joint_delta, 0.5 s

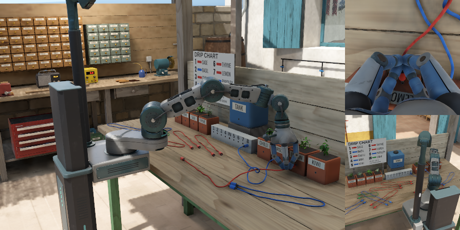R joints 50 -22 58 51 19 64 -93, 616 -440 894, 1 -17 -98, 68 72 -12, 4, tips 0 -10 158, 11 0 159, 0 12 160, -12 0 160. Torso joints 593. Base. Camera -435 -1427 1466, 45 86 -24, 88 -48 -3

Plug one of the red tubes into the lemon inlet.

R492507508486506505494496t500505497i490500495m500490495r512500494 B500500500
